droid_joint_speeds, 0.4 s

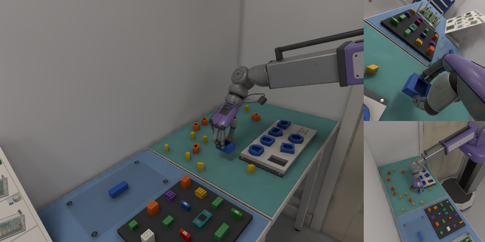R joints -2 73 162 39 -73 -97, 657 131 815, 1 0 -100, 6 100 0, 33, tips 15 23 122, 24 71 123, 7 71 123, -8 28 65, -17 30 57. Torso joints 706. Base. Camera 280 704 1272, 63 -62 -47, -72 -69 -6

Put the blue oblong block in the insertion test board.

[0.20, -0.11, -0.180, 0.00, -0.06, -0.29, 0.80, 0.000, 0.000, 0.000, 0.000, 0.000, 0.000, 0.000, 0.000, 0.000, 0.000, 0.000, 0.000, 0.000, 0.000, 0.000, 0.000, 0.000, 0.000, 0.000]
